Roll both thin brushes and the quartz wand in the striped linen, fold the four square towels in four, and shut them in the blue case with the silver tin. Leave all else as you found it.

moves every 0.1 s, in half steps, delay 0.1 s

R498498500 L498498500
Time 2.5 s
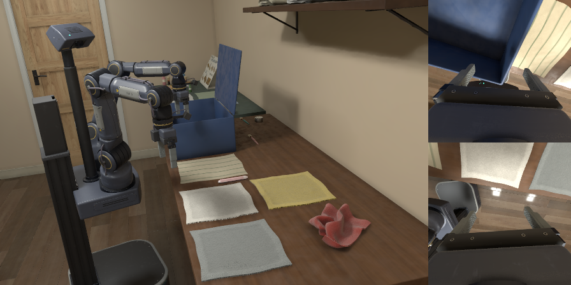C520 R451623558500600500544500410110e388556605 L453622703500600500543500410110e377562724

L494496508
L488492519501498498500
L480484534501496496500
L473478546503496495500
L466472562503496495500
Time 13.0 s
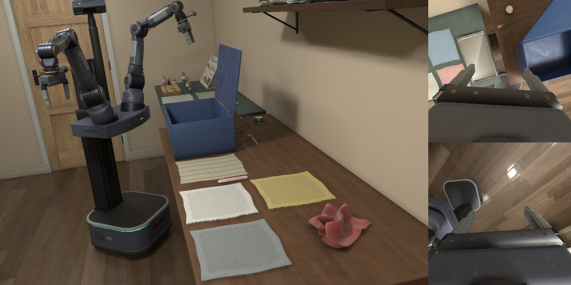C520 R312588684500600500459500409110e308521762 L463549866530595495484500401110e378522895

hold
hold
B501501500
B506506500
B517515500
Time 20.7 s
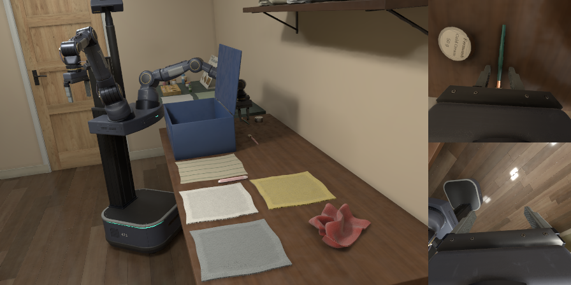C520 R335588691500600500459500409110e331521769 L538676842504599486403501475040e467583866

L498504500
L498504500
L500506500
L499498502
hold
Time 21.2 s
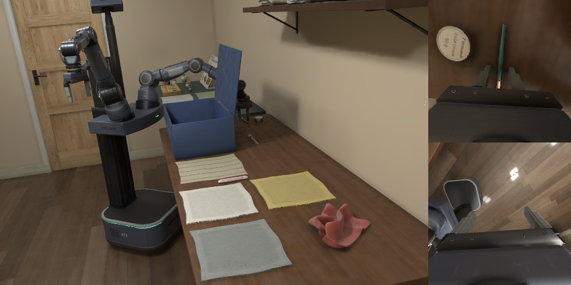C520 R335588691500600500459500409110e331521769 L538676841504599486403500475040e467583866

L500498500
hold
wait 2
L499498502500500500493
hold
hold
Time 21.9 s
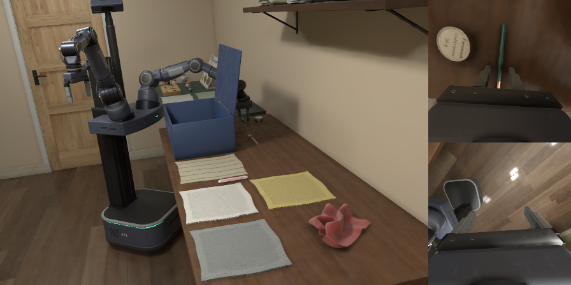C520 R335588691500600500459500409110e331521769 L538676841504599486403500475040e467583866

L499498502500500500504
L498498500500500500504
L498498500500500500504
hold
L499498502500500500504
hold
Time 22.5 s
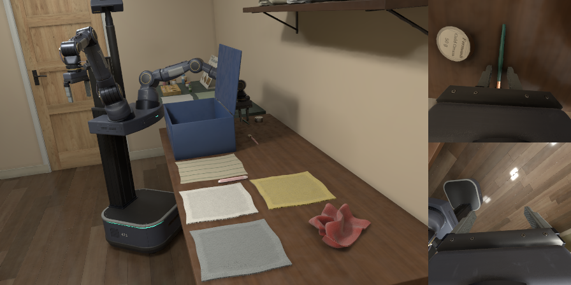C520 R335588691500600500459500409110e331521769 L538676841504599486403500475029e467583866

L500498502500500500493
hold
hold
hold
hold
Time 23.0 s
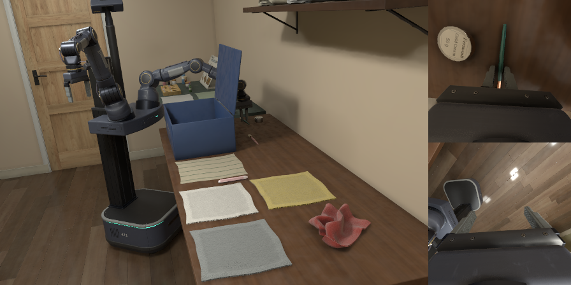C520 R335588691500600500459500409110e331521769 L538676842504599486403500475020e467584866

L498498500500500500493
hold
L498498500500500500495
hold
L498500500500500500497
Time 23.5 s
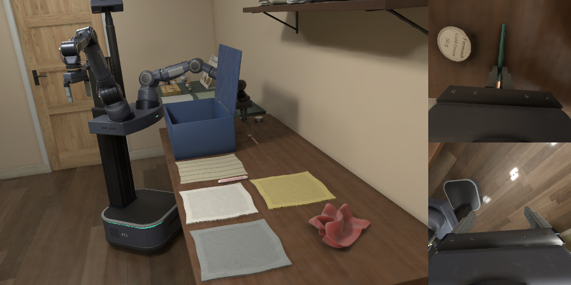C520 R335588691500600500459500409110e331521769 L538676841504599486403500475009e467584866

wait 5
L497486505
L494470508
L494448510
L491434513
L486416520500496500500
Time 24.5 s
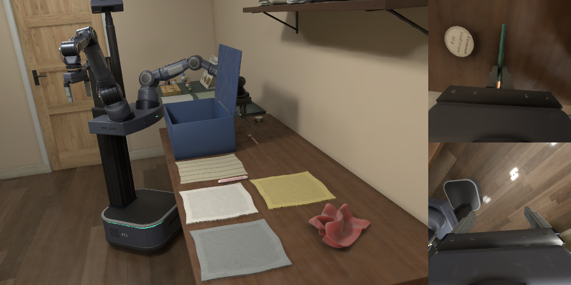C520 R335588691500600500459500409110e331521769 L538669843504599487403500475009e466579866

L478408528500494500500
L467412541502490500500
L456422555502486501500
L448432565503482503500
L445438568503480503500
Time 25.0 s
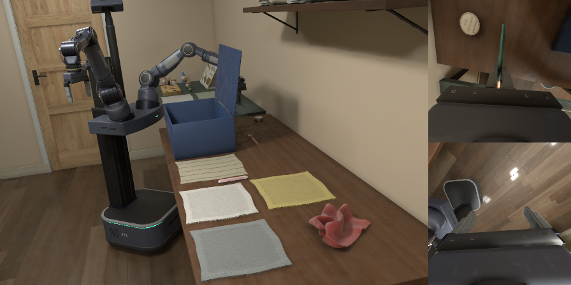C520 R335588691500600500459500409110e331521769 L530647853505599488406501467009e458559872

L445440568503480503500
L444438570505478503500
L438440563505476503500
L429442553503476503500
L418446533503476503500
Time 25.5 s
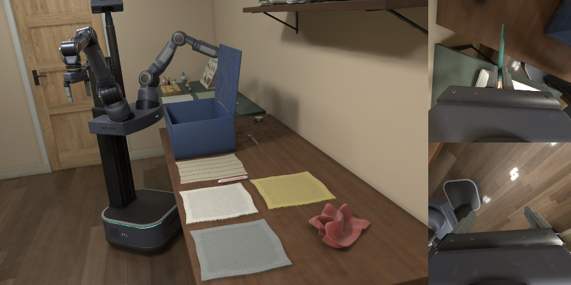C520 R335588691500600500459500409110e331521769 L515632870505600492414500449009e444541881

L409452515503474503500
L403458500503474503500
L403460494503474503500
L403460492503474503500
L401460492503474505500
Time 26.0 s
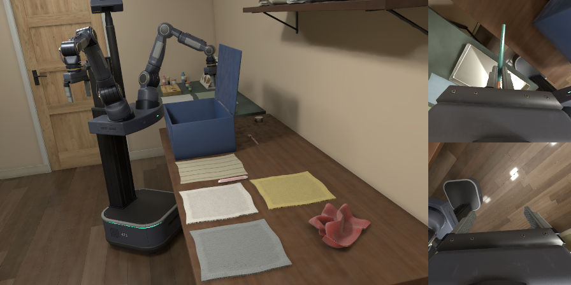C520 R335588691500600500459500409110e331521769 L491620872505600495428500430009e422527888

L399460493503472505500
L401462492503472505500
L401460490503474503500
L403462492503476503500
L416466493501478504500
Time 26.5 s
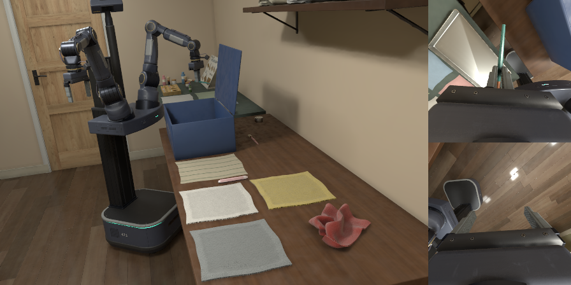C520 R335588691500600500459500409110e331521769 L465610870503600499447500415009e401523903

L428470493501480504500
L449478494503486503500
L464484497503490503500
L481492499500494502500
hold
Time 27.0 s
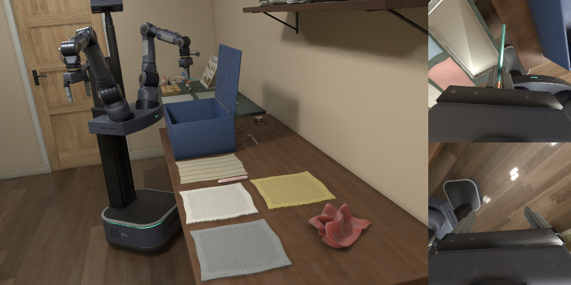C520 R335588691500600500459500409110e331521769 L450604869501600501460501408009e391526914

L498500500
hold
hold
B500497502
B500493505
B500488509
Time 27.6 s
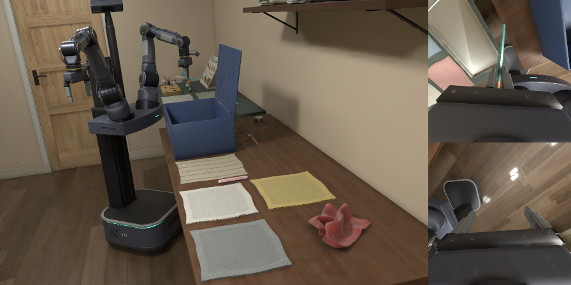C520 R336588691500600500459500409110e331521769 L450604869500600500460500408009e390526915

B500483513
B500477517
B501472520
B501467524
B501463528
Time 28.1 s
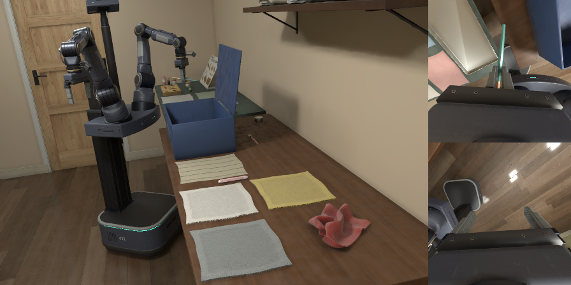C520 R340588680500600500465500406110e331521759 L444604864500600500466500406009e382526907

B501458532
B502454535
B502450537
L500498500 B502446540
B502442543
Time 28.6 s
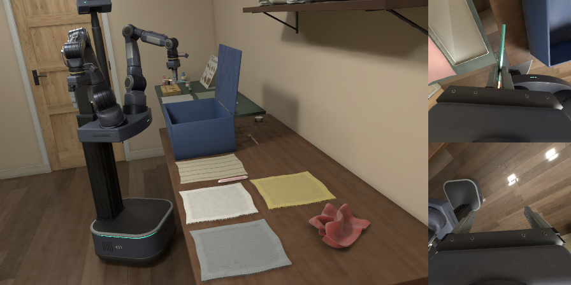C520 R351588657500600500477500403110e333521736 L432604853500600500478500403009e366526889

B503439546
B503437547
B503434550
B503431552
B504428554
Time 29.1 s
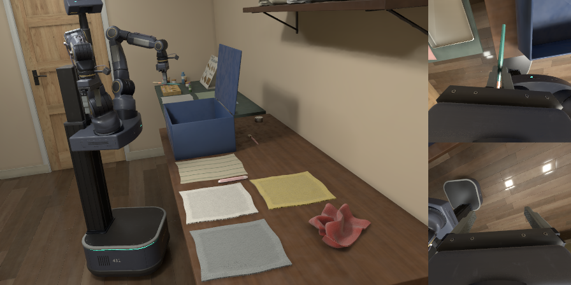C520 R372588629500600500494500400110e340521703 L417604835500600500495500400009e347526860

B504427554
B504425557
B504423558
B504423558
B504424557
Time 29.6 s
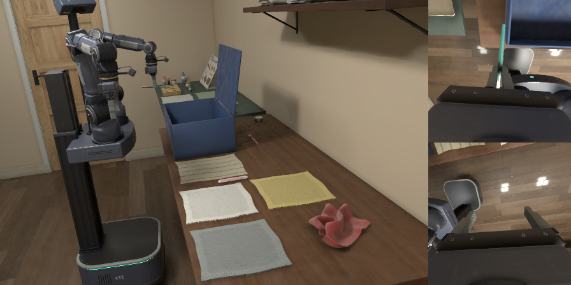C520 R403588599500600500514500401110e356521666 L404604811500600500515500401009e330526822

B504423557
B504423558
B504423558
B504423558
B504426555
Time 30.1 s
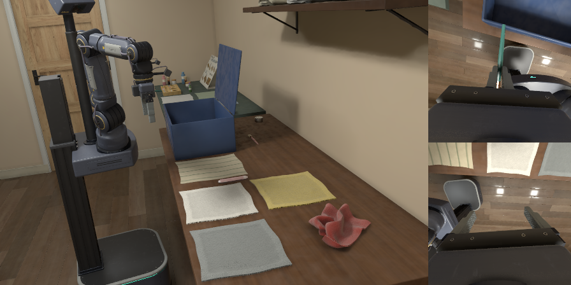C520 R439588577500600500535500406110e379521633 L397604784500600500536500407009e322526779

B504426555
B504429553
B503432551
B503435549
B503438547
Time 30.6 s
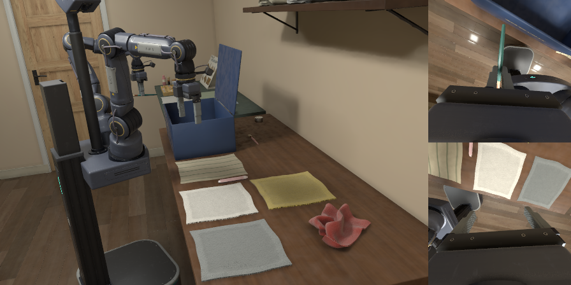C520 R477588564500600500552500415110e407521606 L395604758500600500553500415009e322526739

B503441544
B502444541
B502449538
B501453536
B501456534
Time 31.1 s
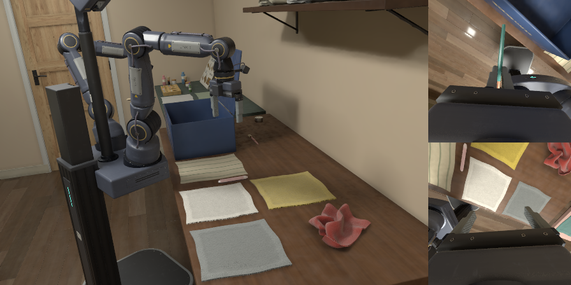C520 R508588558500600500565500424110e434521589 L397604738500600501566500424009e329526706

B501460530
B501465525
B501469523
B501474519
B500480515
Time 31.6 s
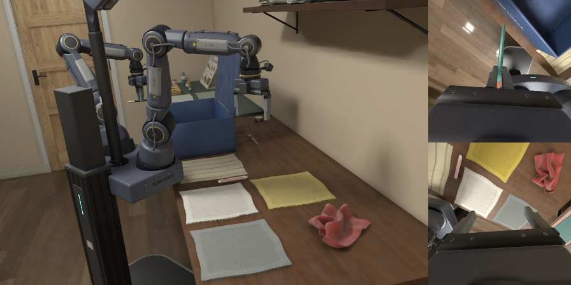C520 R528588557500600500572500431110e452521580 L400604725500600501573501431009e336526686

B500485511
B500491508
hold
hold
hold
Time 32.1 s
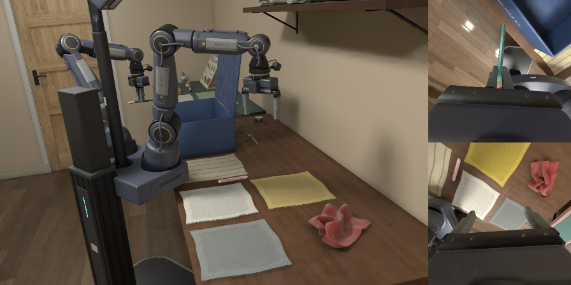C520 R534588558500600500574500433110e459521578 L401604722500600500575500434009e338526679

hold
hold
R502502508502498500500 L508502490500496500500
R503504520504494499495 L517504477500492500500
R507508529506492499500 L530506464502490500500
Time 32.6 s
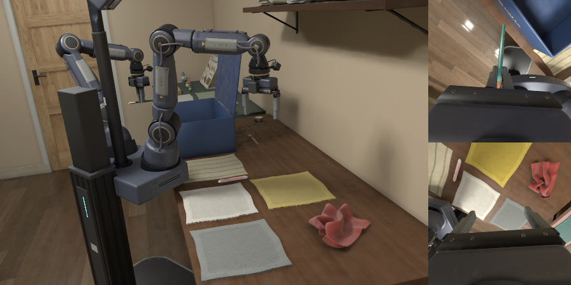C520 R534589559500600501575501434110e459521578 L402604721500600500576500435009e338526679

R510512539508490498491 L540510453502486500500
R513516550510486498500 L550514438501482498500
R515520560512482497493 L560514427501478498500
R518520563512482497500 L561514425501476498500
R518520562512484497495 L561516425501476498500
